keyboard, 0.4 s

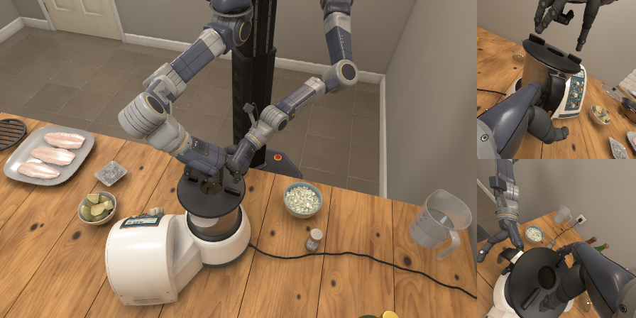R -65 621 461, 0 100 0, 100 0 -2, 96, tips 15 -12 123, 23 105 124, 7 106 125, -10 41 66, -22 39 60. L -77 750 588, -88 47 -3, -3 0 100, 54, tips 15 -12 124, 21 -81 125, 4 -82 125, -12 -82 122, -27 -84 109. Camera 926, 0 77 64, 100 0 0

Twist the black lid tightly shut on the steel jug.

R> a1 f13 w1 L> x11 thumb 0 -6 0 index 0 5 0 middle 0 6 0 ring 0 5 0 little 0 5 0
